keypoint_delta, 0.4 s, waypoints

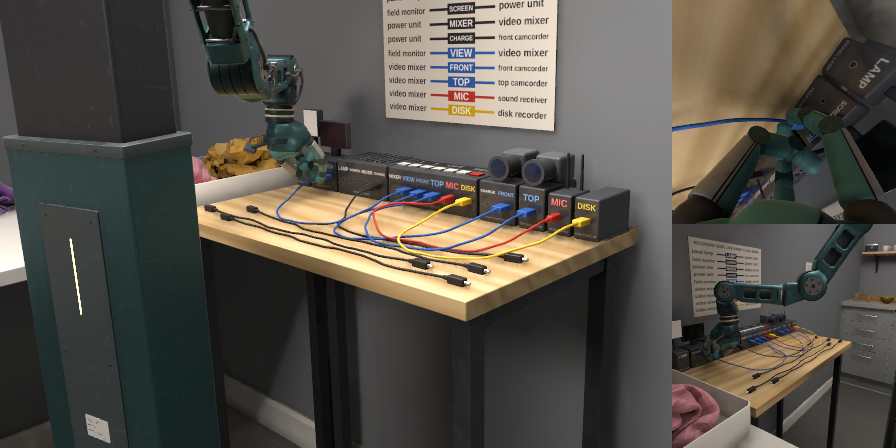R -63 319 1582, 42 83 37, 61 -56 56, 18, tips 0 29 104, 10 6 153, -9 5 153. Base. Camera 355, -1 26 97, 100 5 0

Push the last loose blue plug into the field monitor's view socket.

R495497495499501498505495503t500500500i502501501m498501501 B500500499
